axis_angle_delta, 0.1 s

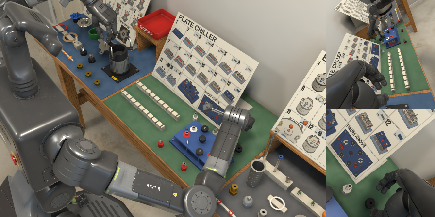R 600 -261 60, -1 0 -100, 92 38 -1, 37, tips 15 20 124, 23 73 125, 7 73 125, -10 40 66, -22 39 59. L 402 265 264, 0 0 -100, -39 92 0, 14, tips 15 -32 124, 24 -61 126, 6 -61 125, -10 -40 66, -22 -40 59. Base. Camera -105 -747 1103, 41 53 -75, 79 -61 0

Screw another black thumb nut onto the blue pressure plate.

right position: 0.1 -0.2 -1.7; rotation: -0.48 -0.48 0.73 0.7; gripper: 3.7; thumb: 0.0 -0.1 0.0; index: 0.0 0.0 0.0; ring: 0.0 0.0 -0.1; little: 0.0 0.0 -0.1
left position: 0.0 0.0 0.0; thumb: 0.0 0.0 0.0; index: 0.0 0.0 0.0; middle: 0.0 0.1 0.0; ring: 0.0 0.0 0.0; little: 0.0 0.0 0.0
base: 0.0 0.0 0.0
